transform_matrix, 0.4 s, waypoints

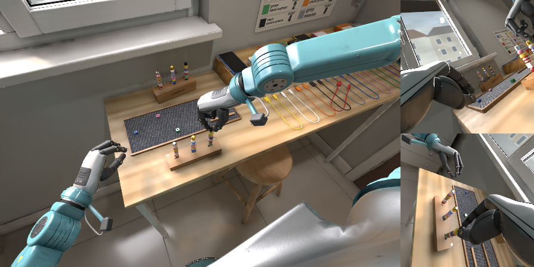R 439 -224 114, 1 -1 -100, 74 67 0, 1, tips 16 35 124, 16 58 125, 7 45 65. L 519 21 55, 50 -64 -59, -54 30 -78, 2, tips 15 -38 124, 21 -55 125, 4 -56 125. Base. Camera 165 -36 525, 52 -29 -80, -49 -87 0
right matrix: -0.672 0.741 0.005 0.439 0.741 0.672 -0.006 -0.224 -0.008 0.000 -1.000 0.114; gripper: 0.001; thumb: 0.016 0.035 0.124; index: 0.016 0.058 0.125; middle: 0.007 0.045 0.065
left matrix: -0.680 -0.541 0.495 0.519 -0.707 0.302 -0.640 0.021 0.197 -0.785 -0.587 0.055; gripper: 0.002; thumb: 0.015 -0.038 0.124; index: 0.021 -0.055 0.125; middle: 0.004 -0.056 0.125
base: 0.000 0.000 0.000

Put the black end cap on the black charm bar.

right matrix: -0.672 0.741 0.006 0.439 0.741 0.672 -0.006 -0.225 -0.008 0.000 -1.000 0.111; gripper: 0.000; thumb: 0.015 0.041 0.122; index: 0.017 0.053 0.124
left index: 0.021 -0.056 0.125
